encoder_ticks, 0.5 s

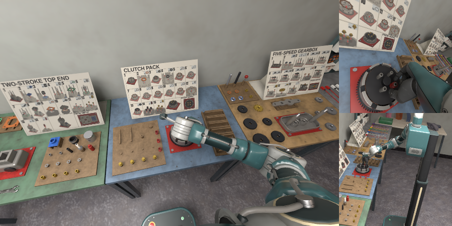R joints 27 41 -57 112 7 -98 98, 468 -179 880, 1 0 -100, 71 -71 1, 13, tips 15 27 124, 15 67 125, 6 43 74, -10 40 66, -21 39 59. Torso joints 814. Base. Head -11 53. Camera 126 -18 1527, 59 -11 -80, -19 -98 0
2357,2510,1396,3322,2128,931,3167,13,15,27,124,15,67,125,6,43,74,-10,40,66,-21,39,59,814,0,0,2048,1923,2651

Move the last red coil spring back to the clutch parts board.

2357,2510,1397,3322,2128,931,3167,3,15,34,124,16,59,126,6,43,74,-10,41,66,-21,39,59,814,0,0,2048,1922,2650
